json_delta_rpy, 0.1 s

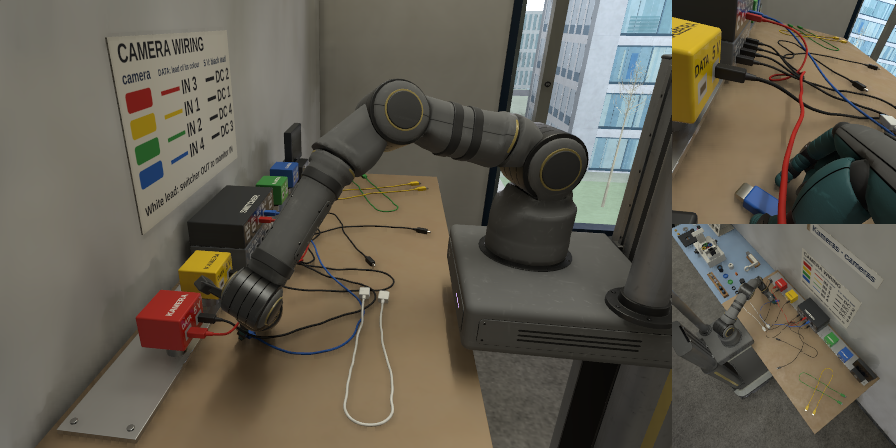R 512 123 12, 46 -19 -86, -39 -92 -1, 17, tips 14 19 105, 13 60 105, 5 37 62. Base. Camera 281 740 495, 13 -90 -41, -99 -14 1

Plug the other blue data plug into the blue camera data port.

{"arm": {"grip": 0.22, "thumb": {"thumb_x": -0.8, "thumb_y": 1.8, "thumb_z": -0.7}, "index": {"index_x": 0.0, "index_y": -1.0, "index_z": -0.4}}}
